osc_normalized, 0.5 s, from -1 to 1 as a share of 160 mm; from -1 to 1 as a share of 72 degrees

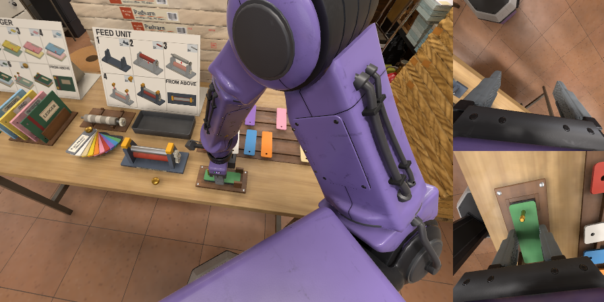R 388 -151 31, 0 0 -100, 82 -57 0, 39. L 371 416 253, 0 0 -100, 0 100 0, 94. Base. Head -27 56. Camera 114 -32 617, 50 -25 -83, -45 -89 0

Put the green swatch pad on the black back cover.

[0.004, 0.005, -0.021, 0.002, -0.001, -0.001, 0.27, 0.000, 0.000, 0.000, 0.000, 0.000, 0.000, -1.00, 0.000, 0.000, 0.000, 0.000, 0.000]
